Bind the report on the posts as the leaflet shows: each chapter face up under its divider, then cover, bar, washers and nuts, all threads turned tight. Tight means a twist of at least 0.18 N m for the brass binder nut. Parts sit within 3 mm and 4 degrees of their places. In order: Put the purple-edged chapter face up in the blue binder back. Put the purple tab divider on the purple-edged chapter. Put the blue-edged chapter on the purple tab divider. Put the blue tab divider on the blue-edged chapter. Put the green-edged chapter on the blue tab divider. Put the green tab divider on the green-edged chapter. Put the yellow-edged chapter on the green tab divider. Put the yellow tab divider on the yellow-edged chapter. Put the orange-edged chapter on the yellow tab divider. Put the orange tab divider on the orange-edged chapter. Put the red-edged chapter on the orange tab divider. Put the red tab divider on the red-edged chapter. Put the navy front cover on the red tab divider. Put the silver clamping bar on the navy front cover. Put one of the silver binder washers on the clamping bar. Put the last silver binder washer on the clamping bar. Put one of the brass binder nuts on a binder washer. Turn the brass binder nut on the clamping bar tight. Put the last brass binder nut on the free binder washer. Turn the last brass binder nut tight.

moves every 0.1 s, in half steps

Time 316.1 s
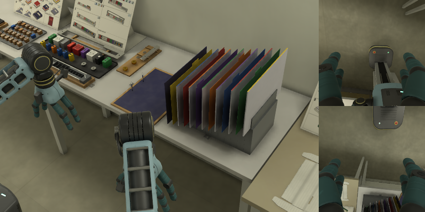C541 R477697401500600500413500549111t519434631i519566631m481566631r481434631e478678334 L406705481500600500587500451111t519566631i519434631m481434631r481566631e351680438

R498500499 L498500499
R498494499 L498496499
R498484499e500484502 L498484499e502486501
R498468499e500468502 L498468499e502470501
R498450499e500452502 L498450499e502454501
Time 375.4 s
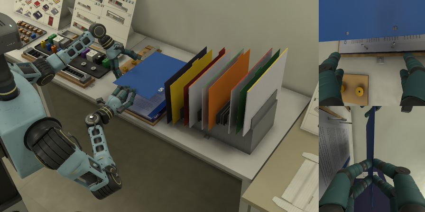C541 R451768581563491577490401496000t519496630i519506630m481505630r481495630e434769464 L445774633553584485440524424111t519566631i519434631m481434631r481566631e358746595

R499548496505496511500
R500524498
hold
hold
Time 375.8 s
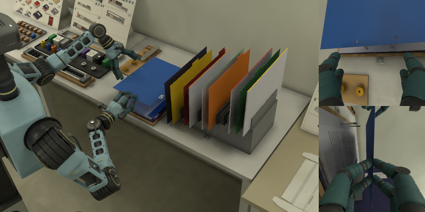C541 R451774581562492578495400494000t519496630i519506630m481505630r481495630e433770464 L445774633553584485440524424111t519566631i519434631m481434631r481566631e358746595

hold
R499498496
hold
hold
R497512497500500498500
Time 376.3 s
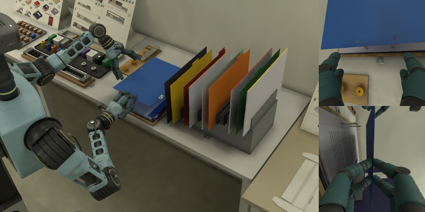C541 R451774581562493578495400494000t519496630i519506630m481505630r481495630e433770464 L445774633553584485440524424111t519566631i519434631m481434631r481566631e358746595

R497524497497502497500
R497528497
R497520497
R498514499
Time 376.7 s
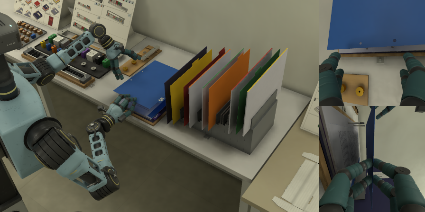C541 R451778581563493577494400496000t519496630i519506630m481505630r481495630e432770464 L445774633553584485440524424111t519566631i519434631m481434631r481566631e358746595

R500512498
R500514498
R499514496
R499514496498500500500
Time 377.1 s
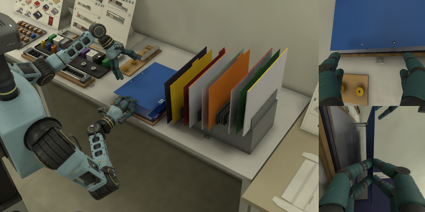C541 R451781581563493578494400496000t519496630i519506630m481505630r481495630e432770465 L445774633553584485440524424111t519566631i519434631m481434631r481566631e358746595

R500514498495500503500
R500510498490500509500
R500506500486498511500
R500502498488498511500i500463470m500464471
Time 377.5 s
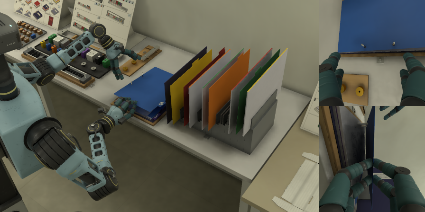C541 R451783581563500578499400502000t519496630i519506630m481505630r481495630e431770464 L445774633553584485440524424111t519566631i519434631m481434631r481566631e358746595

hold
hold
hold
hold
R501500498488502509500t500518490i500470479m500471480r500526483
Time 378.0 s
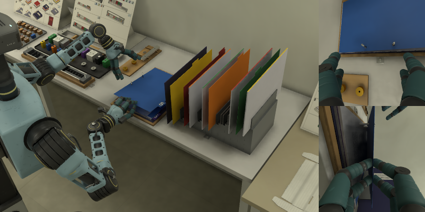C541 R451783581562503578501400504000t519496630i519506630m481505630r481495630e431770464 L445774633553584485440524424111t519566631i519434631m481434631r481566631e358746595

R502502500475502518500t500506497i500489495m500489495r500510496e501498504
R502504500465502527500t500499500i500501500m500501500r500499500
R502506501462502531500t500497500i500503500m500503500r500497500
R502510501460500532500t500496500i500505500m500505500r500496500
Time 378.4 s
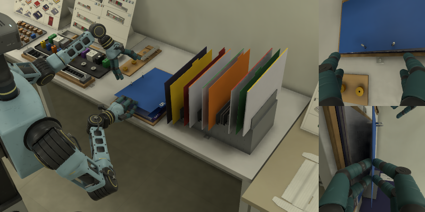C541 R451784581562523575513403519000t519493630i519508631m481508631r481492630e431770465 L445774633553584485440524424111t519566631i519434631m481434631r481566631e358745595

R498510499464500529500r500497499
R481510482474500520500i500502500m500502500
R470506462484500510500
R488494441488496491500i500499500e515506459
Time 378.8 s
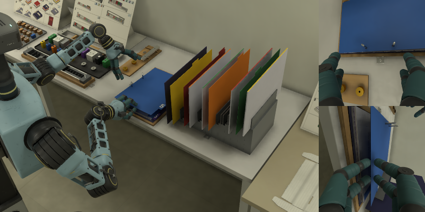C541 R449787580557543570525410535005t519490630i519512631m481511631r481490630e430770466 L445774633553584485440524424111t519566631i519434631m481434631r481566631e358746595

R522478429485492473500r500501500e539498446
R559464420479490456500t500498500i500501500m500501500r500500501e564486433
R587456416475488446500r500499501e577474426
R605448414471486437500t500497500m500502500r500498501e588460420
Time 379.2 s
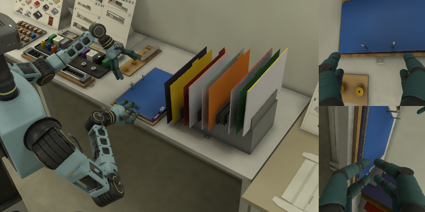C541 R455782568561539569506411545006t519489630i519512631m481511631r481489630e439769455 L445774633553584485440524424111t519566631i519434631m481434631r481566631e358745595

R617444411470484433500t500498501r500498501e592448413
R623442411469484429500
R625440411469482429500
R627440411467484428500r500499500
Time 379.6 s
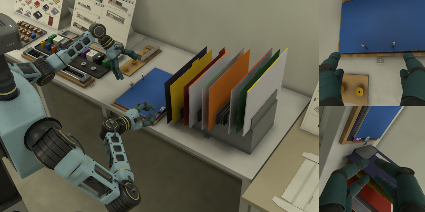C541 R475773554567526569469425558009t519487631i519512631m481513631r481488631e453760440 L445774633553584485440524424111t519566631i519434631m481434631r481566631e358746595

R627440411467484428500
R625440411467484430500
R625440411467482430500e538398407
R623440410467482430500e525398412
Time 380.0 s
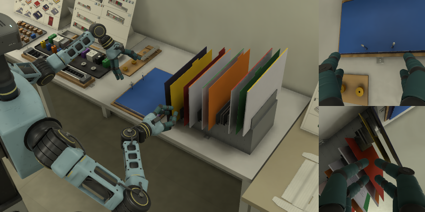C541 R495763539568513572439456565009t519487631i519512631m481513631r481487631e461745424 L445774633553584485440524424111t519566631i519434631m481434631r481566631e358746595

R621442412467484432500e513406423
R609448421471486439500e504424437
R589458434476488450500
R557472456484492467500
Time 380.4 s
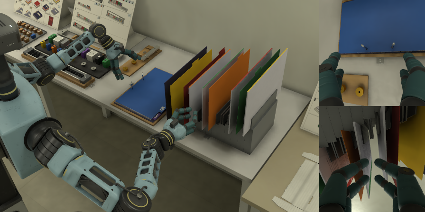C541 R514755526564502577423492564009t519487631i519512631m481513631r481487631e463731412 L445774633553584485440524424111t519566631i519434631m481434631r481566631e358746595

hold
R508496492
hold
hold
